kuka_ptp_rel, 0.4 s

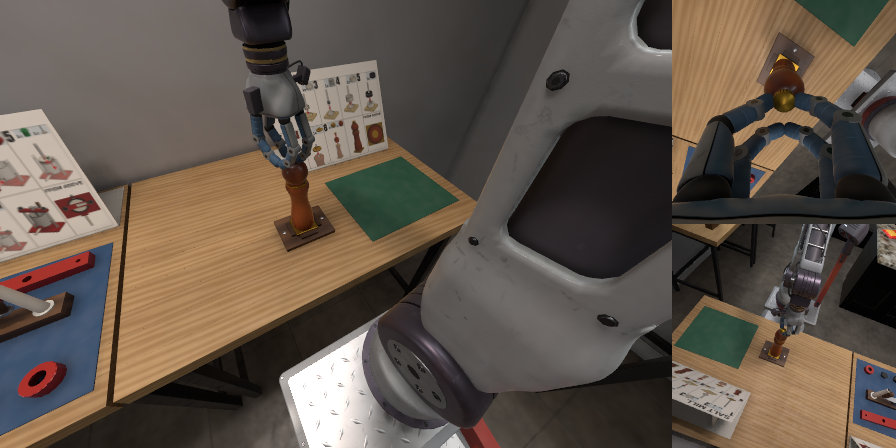R joints -8 -1 117 0 63 157, 685 55 235, 0 0 -100, -85 -52 0, 19, tips 19 -17 147, 18 18 146, -18 6 142, -18 -6 142. Torso joints 355. Camera 299 153 483, 57 -31 -76, -48 -88 0

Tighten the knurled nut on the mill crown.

PTP_REL {A1 0.02, A2 0.02, A3 -0.04, A4 -0.06, A5 -0.04, A6 0.43}
GRIP(20.7)
SET_thumb({thumb_x -0.1, thumb_y -15.3, thumb_z 6.0})
SET_index({index_x 3.0, index_y 22.1, index_z 8.0})
SET_middle({middle_x 0.0, middle_y 9.1, middle_z 3.9})
SET_ring({ring_x 0.0, ring_y -8.9, ring_z 3.8})
